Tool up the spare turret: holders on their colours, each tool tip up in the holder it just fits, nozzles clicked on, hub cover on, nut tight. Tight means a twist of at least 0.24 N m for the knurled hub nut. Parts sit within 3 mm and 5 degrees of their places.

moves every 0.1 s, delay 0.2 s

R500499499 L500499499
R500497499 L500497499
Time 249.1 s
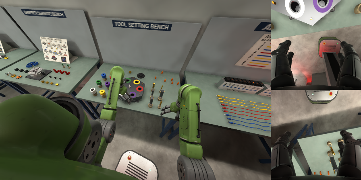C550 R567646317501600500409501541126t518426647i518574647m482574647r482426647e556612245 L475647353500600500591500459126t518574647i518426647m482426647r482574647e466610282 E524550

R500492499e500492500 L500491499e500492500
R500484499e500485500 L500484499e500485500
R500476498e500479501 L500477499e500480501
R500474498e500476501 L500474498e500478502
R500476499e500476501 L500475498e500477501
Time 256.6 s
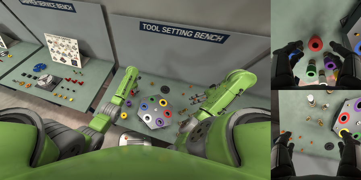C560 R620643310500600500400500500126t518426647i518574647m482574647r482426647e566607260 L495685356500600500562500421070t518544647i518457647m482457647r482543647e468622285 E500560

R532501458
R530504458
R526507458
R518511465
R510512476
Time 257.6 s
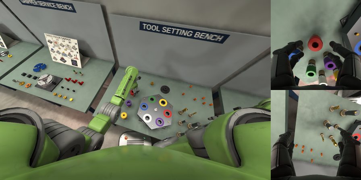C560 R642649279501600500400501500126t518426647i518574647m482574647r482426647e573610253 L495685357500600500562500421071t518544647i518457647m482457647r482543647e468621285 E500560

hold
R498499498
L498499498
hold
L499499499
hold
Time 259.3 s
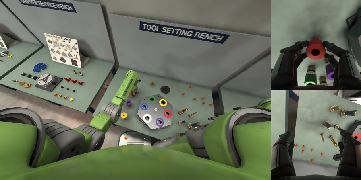C560 R642649279501600500400501500126t518426647i518574647m482574647r482426647e573610253 L495696357500600500562500421034t519525647i518475647m482473647r482525647e468624286 E500560

Li500532485
L499494498t499479491
L499485498
L502472498501501500500
L507462495501503500500
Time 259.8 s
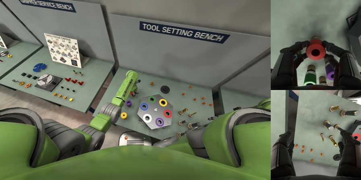C560 R642649278501600500400501500126t518426647i518574647m482574647r482426647e573610253 L495694356500600500562500421030t520522646i518477646m482475646r482524646e468624284 E500560

L516457488500507500500
L527460481500511500500
L535468476500513500500
L539475474499515500500
R499499499 L540478473499516500500
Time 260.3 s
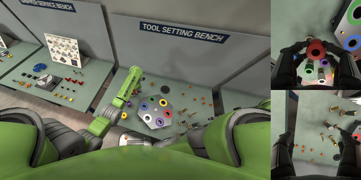C560 R642649278501600500400501500126t518426647i518574647m482574647r482426647e573610253 L504678350500600501551501414029t520522645i518477645m482475646r482524646e470620281 E500560

L541481472499516499500
L541484471500517499500
L541486470500517500500
L542488469500517500500
L542490470499516499500i501531486m501533485r501468485
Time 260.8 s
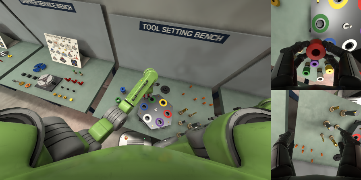C560 R642649278501600500400501500126t518426647i518574647m482574647r482426647e572610253 L528668334500600501520501402029t520522645i518477645m482475646r482524646e479616276 E500560

L541490470499516499500
L540490470500517500500
L541491469500517499500
L541494469500517499500i501531486m501534485r501468485
L541500469500516499500i501531486m501533485r501468485
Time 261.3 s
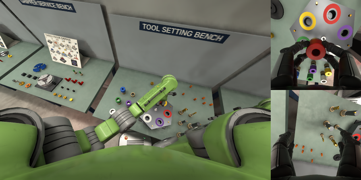C560 R642649278501600500400501500126t518426647i518574647m482574647r482426647e572610253 L549665320500600501492501400029t520522645i518477646m482475646r482524646e488613273 E500560

L540505471500516499500i501531486m501533485r501468485
L532510477500513499500i501531486m501533485r501468485
L520515484500508499500i502531486m501533485r501468485
L509513491500504499500t498480492i502531486m502533485r502468485
L501505497i502531486m502533485r502468485
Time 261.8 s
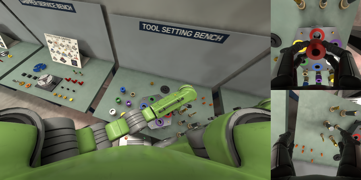C560 R641649279501600500400501500126t518426647i518574647m482574647r482426647e572610253 L570670306500600500465500407029t520522645i518477645m482476646r482524646e501610271 E500560

Li502531486m502533485r502468485
L498497499i502531486m502533485r502468485
Li502531486m502533485r502468485
L499499499i502531486m502533485r502468485
L499504499i502531486m502533485r502468485
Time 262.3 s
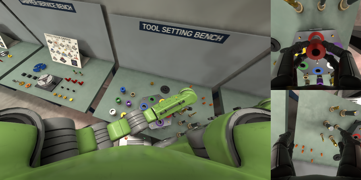C560 R642649279501600500400501500126t518426647i518574647m482574647r482426647e572610253 L572673305500600500463500407029t520522646i518477646m482475646r482524646e503611270 E500560

L498509498i502531486m502533485r502468485
L497512498i502531486m502533485r502468485
L497514498i502531486m502533485r502468485
L498515499i502531486m502533485r502468485
L499514499i502531486m502533485r502468485
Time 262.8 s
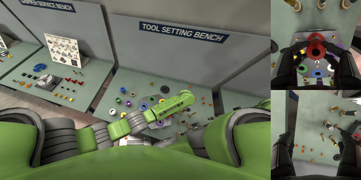C560 R641649279501600500400501500126t518426647i518574647m482574647r482426647e572610253 L571680305500600500463500407029t520522646i518477646m482475646r482524646e502613270 E500560

L499511499i502531486m502533485r502468485
L499507499i502531486m502533485r502468485
L499505498i502531486m502533485r502468485
L499501498i503531486m503533485r503468485
Li503531486m503533485r503468485
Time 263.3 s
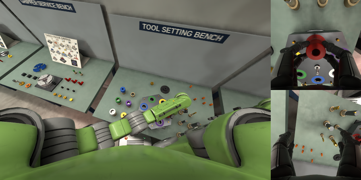C560 R641649279501600500400501500126t518426647i518574647m482574647r482426647e572610253 L571687305500600500463500407029t520522646i518477646m482476646r482524646e502615270 E500560

Lt498480492i503531486m503533485r503468485
Li503531486m503533485r503468485
Li503531486m503533485r503468485
L499500499t499489496i502517494m502518494r502483494
L499499499t501500500i500501500m500501500r500499500
Lt500501500i500499500m500499500r500501500
L499498498t500501500i500499500m500499500r500501500
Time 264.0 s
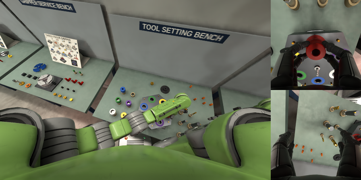C560 R642649279501600500400501500126t518426647i518574647m482574647r482426647e572610253 L571687305501600500463500407030t520523646i518477646m482475646r482524646e503615270 E500560

L497492498t499502500i500499500m500499500r500501500
L495481499t499502500i500498500m500499500r500502500
L485476498t499510500i500492500m500492500r500509500
L470478497t499517500i500485500m500485500r500514500
L457484497t499516500i500485500m500485500r500515500
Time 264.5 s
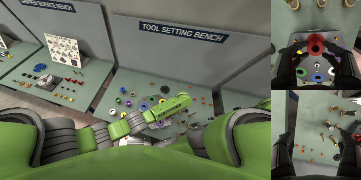C560 R641649279501600500400501500126t518426647i518574647m482574647r482426647e571610253 L568681305501600501463501407040t519528646i518471646m482471646r482528646e499615269 E500560

L450489499m500491500
L447494499m500496500
L447499498e462512487
L447502497e463513485
L446504497
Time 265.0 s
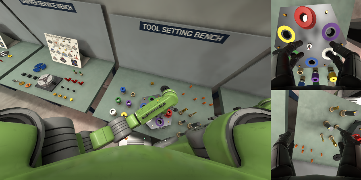C560 R642649279501600500400501500126t518426647i518574647m482574647r482426647e573610254 L544675304502600501463501407071t518544646i518457646m482457647r482543646e478621262 E500560

L445505497
L445506497
L444505497
L444505496
L446506496
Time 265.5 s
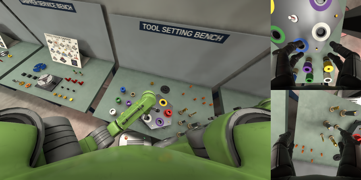C560 R642649279501600500400501500126t518426647i518574647m482574647r482426647e573610254 L514677303502600501463501407071t518544646i518457646m482457647r482543646e458625251 E500560

Re500499500 L446507496e477505473
L447508497
L449509497
L455512497
L466517497
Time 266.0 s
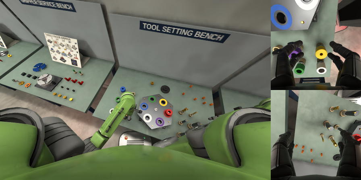C560 R642648279501600500400501500126t518426647i518574647m482574647r482426647e573609254 L487679302502600500463501407071t518544646i518457646m482457647r482543646e446625236 E500560

L480515497
L491508498
hold
hold
hold
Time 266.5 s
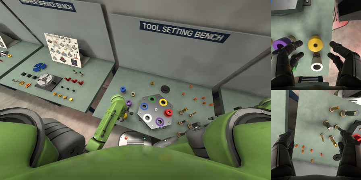C560 R642648279501600500400501500126t518426647i518574647m482574647r482426647e573609254 L477685301501600500463501407071t518544646i518457646m482457647r482543646e445627230 E500560

hold
hold
L498500500
hold
L499500500
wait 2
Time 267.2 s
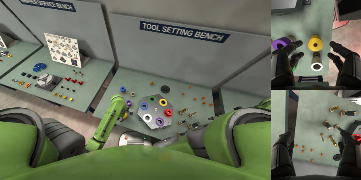C560 R642648279501600500400501500126t518426647i518574647m482574647r482426647e573609254 L477685301501600500463500407071t518544646i518457646m482457647r482543646e446627230 E500560

L500512500t500494500i500506500m500506500r500494500
L500524500t500488500i500511500m500511500r500488500
L501525500t500488500i500512500m500512500r500488500
L500520499t500488500i500512500m500512500r500488500
L500512499t500489500i500512500m500512500r500488500
Lt500489500i500512500m500512500r500489500
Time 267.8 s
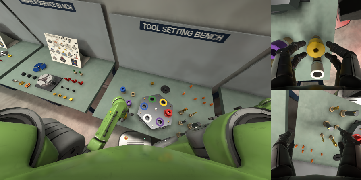C560 R642648279501600500400501500126t518426647i518574647m482574647r482426647e573609254 L477695301500600500463500407047t518531646i518468646m482468647r482531646e446629230 E500560

Lt500499500i500503500m500504499r500498500
Lt500491497i500513495m500516494r500485495
Lt500484493i500523490m500526489r500475490
Lt500484494i500522491m500525490r500476491
Lt500486495i500520493m500524491
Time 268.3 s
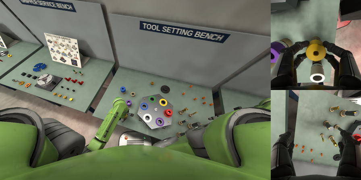C560 R642648279501600500400501500126t518426647i518574647m482574647r482426647e573609254 L477696301501600500463500407033t519525646i518476646m482474646r482526646e445630230 E500560

hold
L499498499
hold
hold
L499487500t499483493i500525490m500529488r500472488
L501476500t499487495i500519493m500524491r500477491
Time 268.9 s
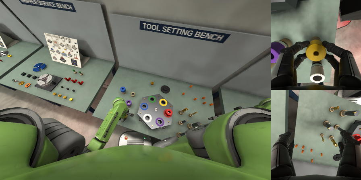C560 R642648279501600500400501500126t518426647i518574647m482574647r482426647e573609254 L477696301501600500463500407030t519523645i518477645m482475646r482525646e445630230 E500560

L509465502500501500500t499485494i500523491m500527489r500473489
L519457505t499482493i500526489m500530487r500470487
L532458510500501500500t499480492i500529487m500534485r500467485
L542466514500502500500
L549475518
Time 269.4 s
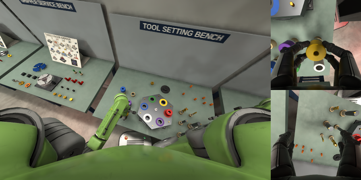C560 R642648279501600500400501500126t518426647i518574647m482574647r482426647e573609254 L485679303500600500462500408029t519523645i518478645m482475646r482525646e447625237 E500560

L551481519500502499500
L551484519500503499500
L551486518500503499500
L552487517501502499500
L553488515501502499500
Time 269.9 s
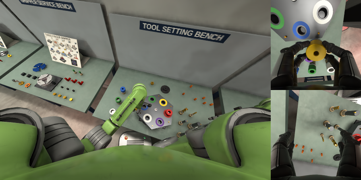C560 R642648279501600500400501500126t518426647i518574647m482574647r482426647e573609253 L512671313499600499457499410029t519523645i518478645m482475646r482525646e462620256 E500560

L553488516501502499500
L553489517501502499500
L553490518501502498500
L552492518501503498500
L552496517501503498500i501528487m501533485r501466484
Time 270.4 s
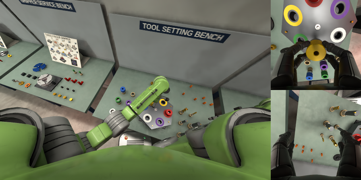C560 R642648279501600500400501500126t518426647i518574647m482574647r482426647e572609253 L539667322499600500454499411029t520523645i518478645m482475646r482525646e480615269 E500560

L550501516501502498500
L539507512501502499500i501528487m501533485r501466484
L526510508i501528488m501533485r501466485
L512506504i501528488m501533485r501466485
Li501528488m501533485r501466484
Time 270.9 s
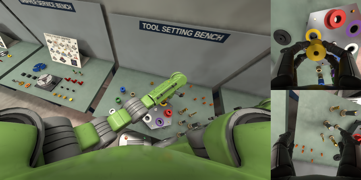C560 R641648278501600500400501500126t518426647i518574647m482574647r482426647e571609253 L564671330498600499451498413028t520522645i518478645m482475646r482525646e503603283 E500560

Li501528488m501533485r501467485
L498497499i501528488m501533485r501467485
Li501528488m501533485r501467485
Li502528488m502533485r502466484
L500500499i502528488m502533485r502467484
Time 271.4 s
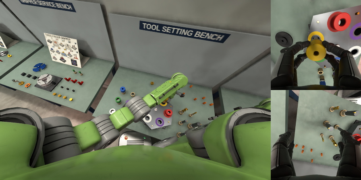C560 R642648278501600500400501500126t518426647i518574647m482574647r482426647e572609253 L566672331500600500451500413028t520522645i518478645m482475646r482525646e504603284 E500560

L500505499i502528488m502533485r502467485
L499510498t498481492i502528488m502533485r502467485
L498513498i502528488m502533485r502467485
L498517497i502528488m502533485r502467485
L499519498i502528488m502533485r502467485
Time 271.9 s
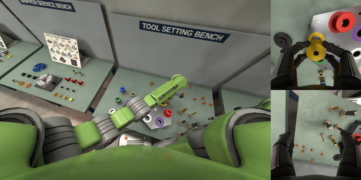C560 R641648278501600500400501500126t518426647i518574647m482574647r482426647e572609253 L566678331500600500451500413028t519522645i518478645m482475646r482525646e505605284 E500560

L499515499i502528488m502533485r502467485
L499510499i502528488m502533485r502467485
L499505499i502528488m502533485r502467485
L499502498i502528488m502533485r502467485
L499499499i502528488m502533485r502467485
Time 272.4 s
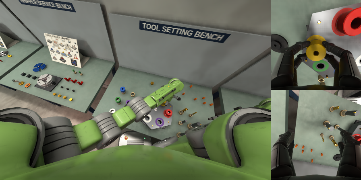C560 R641648278501600500400501500126t518426647i518574647m482574647r482426647e572609253 L566686330500600500451500413028t519522645i518478645m482475646r482525646e505606284 E500560

Li502527488m502533485r502467485
Li502527488m502533485r502467485
Li502527488m502533485r502467485
L499500499t499485495i502521492m502526490r502474490
Lt500495499i501507498m501509498r501491498
L499499499t500501500i500499500m500499500r500500501
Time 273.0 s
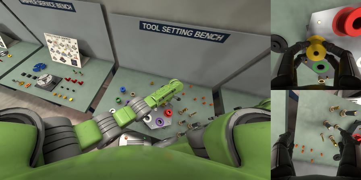C560 R642648278501600500400501500126t518426647i518574647m482574647r482426647e572609253 L566687331500600500451500413028t519523645i518478645m482475646r482525646e506607285 E500560

L499498499t500501500i500499500m500499500r500501500
L498496498t499501500i500498500m500498500r500501500
L497486499t499502500i500498500m500498500r500501499
L493475499t499506500i500493500m500495500r500504499
L480473498500502500500t499513500i500486501m500489500r500512500
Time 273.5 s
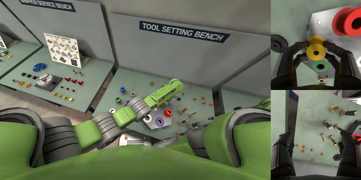C560 R642648278501600500400501500126t518426647i518574647m482574647r482426647e572609253 L566684331500600500451500413035t519526646i518475646m482472646r482529646e505606284 E500560

L466477498500503500500t500517500i500483501m500485500r500515500
L455486498500504500500t500512501
L448493498499505501500m500493500r500506500
L445499498499505501500
L444502499499505501500
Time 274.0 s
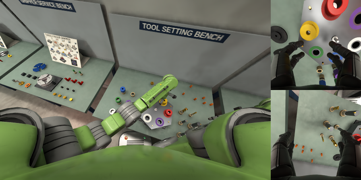C560 R642648279501600500400501500126t518426647i518574647m482574647r482426647e572609253 L551674331502600501446502416068t519543646i518458647m482458646r482542646e494611280 E500560

L445504499499505502500
L446504498499505502500
L447504497500505501500
L446506497500505501500
L445507496499505501500
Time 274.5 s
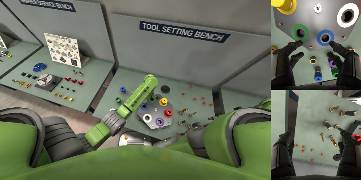C560 R642648279501600500400501500126t518426647i518574647m482574647r482426647e572609253 L520675330501600501438502422070t519543647i518457647m482457646r482543646e471619269 E500560

L446507496499505501500
L448508498500505501500
L451511499500504501500
L463515499500503501500
L476517499500502501500
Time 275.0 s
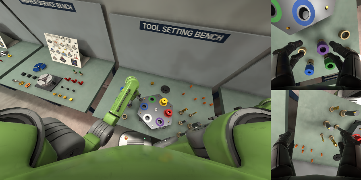C560 R642648279501600500400501500126t518426647i518574647m482574647r482426647e573609254 L495679330502600501432501427070t519543647i518457647m482457646r482543646e461622261 E500560

L488512499500501501500
hold
L499500499
hold
hold
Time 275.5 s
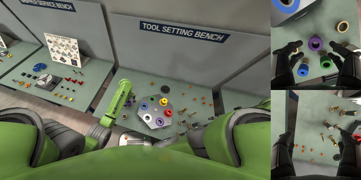C560 R642648279501600500400501500126t518426647i518574647m482574647r482426647e573609253 L486684330501600500430501429070t519543647i518457647m482457646r482543646e457625257 E500560

hold
L499500499
hold
L499500499
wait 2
L500512499t500495500i500506500m500506500r500494500
L500523499t500489500i500511500m500511500r500489500
L500525500t500488500i500512500m500512500r500488500
L499520500t500488500i500512500m500512500r500488500
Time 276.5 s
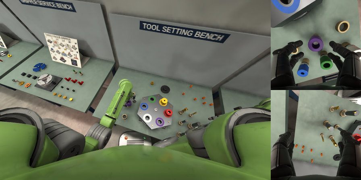C560 R642648279501600500400501500126t518426647i518574647m482574647r482426647e573609254 L487688330500600500430500429065t519541647i518459647m482459646r482541646e457627257 E500560

L499512499t500488500i500512500m500512500r500488500
Lt500488500i500512500m500512500r500488500
Lt500497500i500501500m500505500r500494500
Lt500494498i500507498m500506498r500494498
Lt500485494i500522492m500520493r500481493
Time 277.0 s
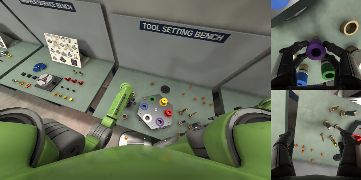C560 R642648279501600500400501500126t518426647i518574647m482574647r482426647e573609254 L487696330500600500430500429036t519525648i518473647m482474647r482526647e457628257 E500560

Lt500480492i500529489m500527489r500474490
L499497500i500527490m500526490
L499488500r500476491
L500477499t499481493i500528489m500526490r500475490
L507464496t499479492i500531487m500529488r500472488
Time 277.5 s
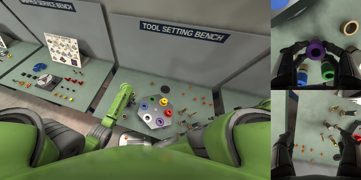C560 R642648279501600500400501500126t518426647i518574647m482574647r482426647e573609253 L487696330500600500430500429032t520523646i518475646m482476646r482524646e457629257 E500560

L515456490t499477490i500534485m500532485r500468486
L527458483t499475489i500535483m500533484r500467484
L535466476i500535484r500467485
L541474471
L543479470
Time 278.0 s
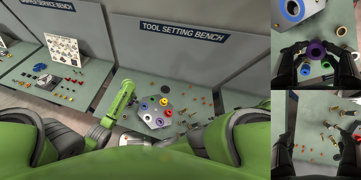C560 R642648278501600500400501500126t518426647i518574647m482574647r482426647e573609253 L495677325500600501430501429031t520523646i518476646m482477646r482524646e459621255 E500560

L545485470
L546487470
L546488470
L546489469e519495504
L546491468
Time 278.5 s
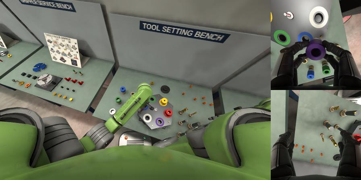C560 R642648279501600500400501500126t518426647i518574647m482574647r482426647e573609253 L517670310500600501430500429031t520522646i518476646m482477646r482523646e462617255 E500560

L546494467
L546497468
L543501471
L533507479
L521511487
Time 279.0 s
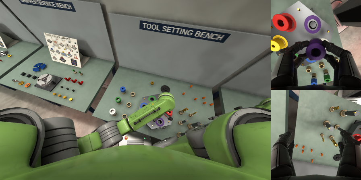C560 R642647279501600500400501500126t518426647i518574647m482574647r482426647e572608253 L544668292499600501430500429031t520522646i518476646m482477646r482523646e477613257 E500560

L509507493t498477490i501535484m501533485r501467485
L502500497
Li501535484m501533484r501467485
Li501535484m501533484r501467485
L499498499i501535484m501533484r501467485
